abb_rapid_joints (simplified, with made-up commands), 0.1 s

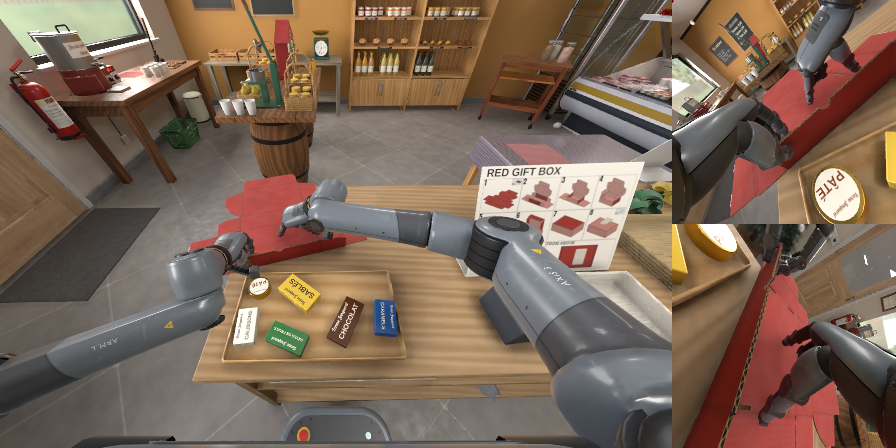R joints 68 27 -75 84 67 -39 -22, 616 120 848, 34 1 -94, 3 100 2, 71, tips 17 -13 122, 29 105 124, 6 44 75, -13 40 67. L joints 4 75 -38 138 5 -64 81, 485 240 880, 21 2 -98, -97 -11 -21, 3, tips 18 -39 123, 25 -62 123, 6 -55 125, -13 -57 120. Torso joints 625. Base. Head 0 46. Camera 131 0 1381, 70 0 -72, 0 -100 0
T_ROB_R: MoveAbsJ [67.6,27.2,-75.3,83.9,67.1,-38.9,-22.2], v10, fine, tool0;
T_ROB_R: g_MoveTo 71.2;
T_ROB_R: Set_thumb [17.1,-13.2,121.7];
T_ROB_R: Set_index [29.0,105.3,123.7];
T_ROB_R: Set_middle [5.6,43.7,74.9];
T_ROB_R: Set_ring [-13.1,40.4,66.8];
T_ROB_L: MoveAbsJ [3.8,74.8,-38.1,138.1,4.7,-64.2,80.6], v10, fine, tool0;
T_ROB_L: g_MoveTo 2.7;
T_ROB_L: Set_thumb [17.7,-39.3,123.0];
T_ROB_L: Set_index [24.9,-62.2,122.5];
T_ROB_L: Set_middle [5.6,-54.9,125.1];
T_ROB_L: Set_ring [-13.4,-56.7,120.5];
Set_torso [624.9];
Set_base [0.0,0.0,0.0];
Set_head [-0.1,45.9];

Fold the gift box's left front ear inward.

T_ROB_R: MoveAbsJ [68.1,25.8,-75.2,82.0,67.9,-38.9,-23.0], v80, fine, tool0;
T_ROB_R: g_MoveTo 71.0;
T_ROB_R: Set_thumb [17.1,-12.6,122.1];
T_ROB_R: Set_index [28.9,105.7,123.4];
T_ROB_R: Set_middle [5.6,44.0,75.1];
T_ROB_R: Set_ring [-13.1,40.4,67.1];
T_ROB_L: MoveAbsJ [3.8,74.8,-38.0,138.0,4.8,-64.1,80.6], v10, fine, tool0;
T_ROB_L: g_MoveTo 0.3;
T_ROB_L: Set_thumb [18.1,-51.4,118.7];
T_ROB_L: Set_index [25.0,-60.1,122.4];
T_ROB_L: Set_middle [5.6,-44.1,119.7];
T_ROB_L: Set_ring [-13.6,-57.4,120.5];
